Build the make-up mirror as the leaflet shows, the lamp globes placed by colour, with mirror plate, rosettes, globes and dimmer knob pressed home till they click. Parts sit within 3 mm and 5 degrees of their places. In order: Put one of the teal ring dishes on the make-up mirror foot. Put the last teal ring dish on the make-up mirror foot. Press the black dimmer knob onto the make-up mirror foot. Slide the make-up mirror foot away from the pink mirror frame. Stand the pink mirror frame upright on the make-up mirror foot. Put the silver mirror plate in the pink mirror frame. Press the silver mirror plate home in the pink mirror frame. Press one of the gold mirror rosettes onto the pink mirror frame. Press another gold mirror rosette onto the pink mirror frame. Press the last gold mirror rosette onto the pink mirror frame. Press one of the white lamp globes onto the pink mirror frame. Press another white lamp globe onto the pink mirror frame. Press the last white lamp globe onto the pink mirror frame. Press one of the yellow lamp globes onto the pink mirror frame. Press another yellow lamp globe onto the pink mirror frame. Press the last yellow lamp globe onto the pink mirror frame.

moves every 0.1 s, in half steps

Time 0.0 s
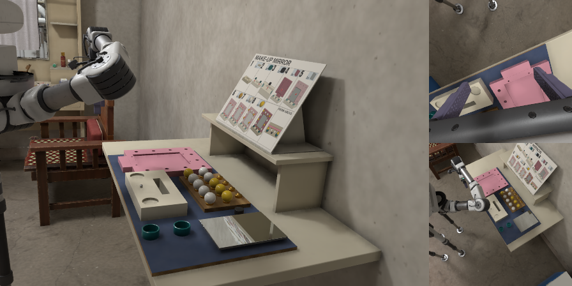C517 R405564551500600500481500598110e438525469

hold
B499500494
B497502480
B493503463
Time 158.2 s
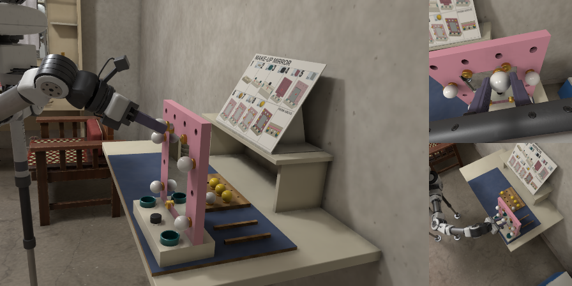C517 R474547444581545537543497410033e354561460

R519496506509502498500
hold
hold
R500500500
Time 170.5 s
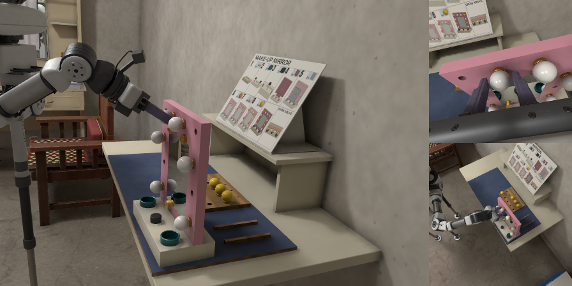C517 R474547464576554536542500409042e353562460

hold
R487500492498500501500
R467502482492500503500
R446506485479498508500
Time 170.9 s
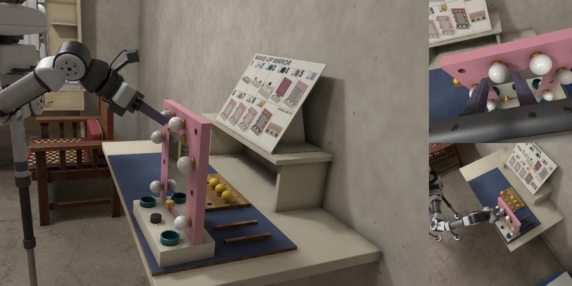C517 R469547461576556533542497409042e351561460

R431514502462494516500
R428522524448490524500
R430530547442486529500
R442536569441480532500
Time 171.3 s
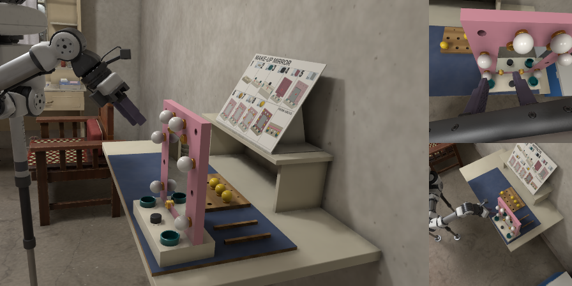C517 R454552468562577513552472419042e340552460

R454542585444476532500
R472546596450474530500
R490550603456470528500
R508548607464468525500
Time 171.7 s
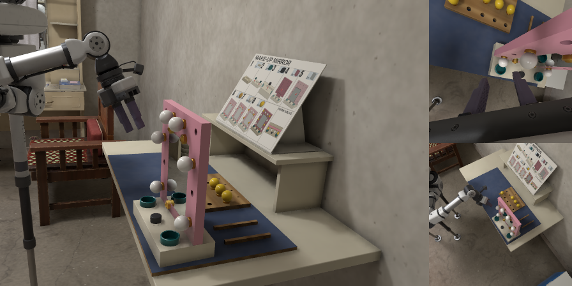C517 R450562489543590493574461445042e342539462

R522546606470468520500
R534544605475466516500
R542546603476466515500
R548550601478466517500
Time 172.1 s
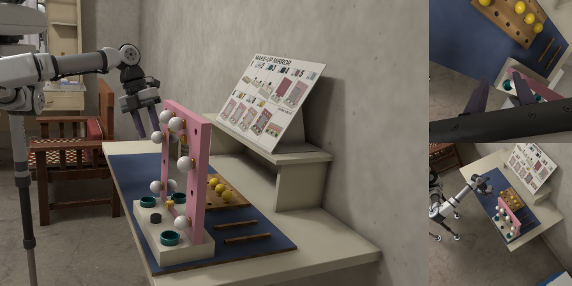C517 R457572511534593485589463472042e362531466

R552554599478464517500
R554556595479462518500
R556558588478460521500e621506561
R560564577478458524500
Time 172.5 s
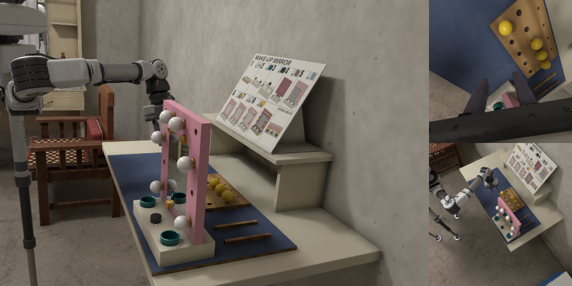C517 R468582528526594479596473500042e387529477

R564572565476456525500
R558572551479458526500
R549568536482464523500
R537556520488474517500
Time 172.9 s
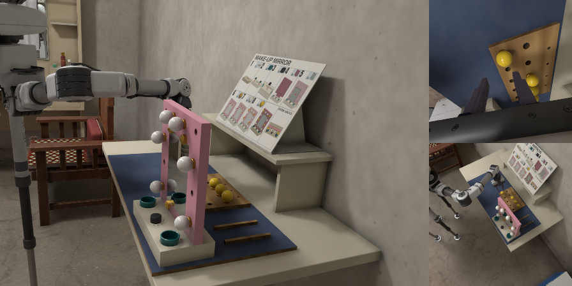C517 R481599540515594470594496534042e408534492

R526544508493484510500
R516528501496492505500
hold
R502502499
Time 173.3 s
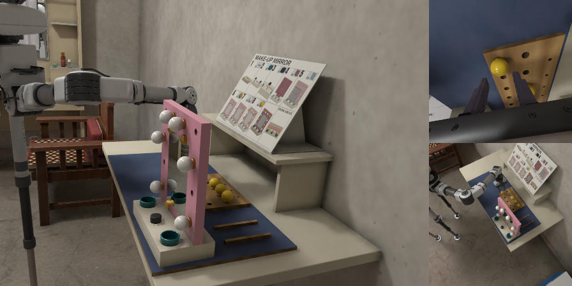C517 R484604540513594468592500539042e412537496

R500500500
hold
R500512500
R499530498
R497542500
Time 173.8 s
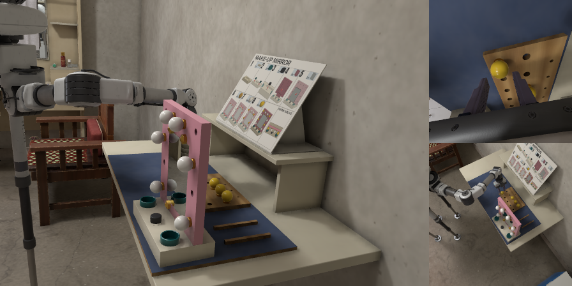C517 R484607540513594468592500538042e412539495

R498542501
R501528502500500500482
R500514500
hold
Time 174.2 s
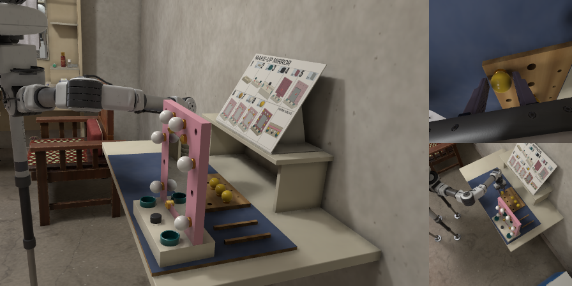C517 R483613540513594468592500539037e413542495

hold
hold
hold
R500486500502500499500
R500464500502502496500
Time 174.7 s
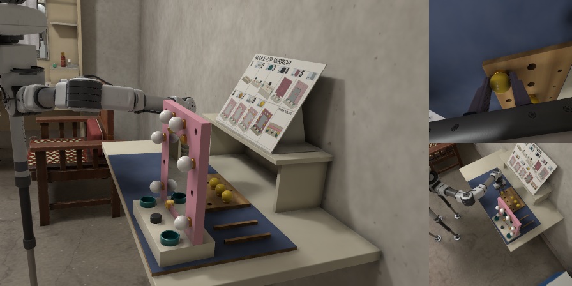C517 R483612540513594469592500539033e413541495

R494440492508508487500
R483424478518518474500
R469420456530526463500e404478412
R455432436534528459500e375502394
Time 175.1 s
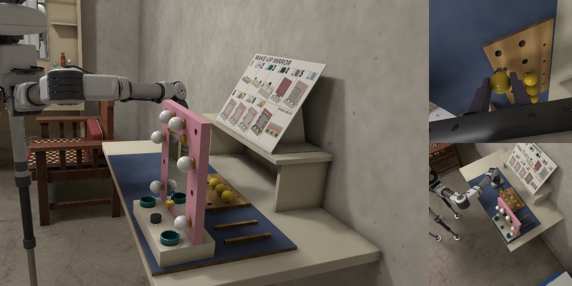C517 R480597535527594478594479526033e401535484

R444448419536526461500e354518395
R443462408534524465500e342532406
R444470399533522470500e345546427
R448476394530518477500
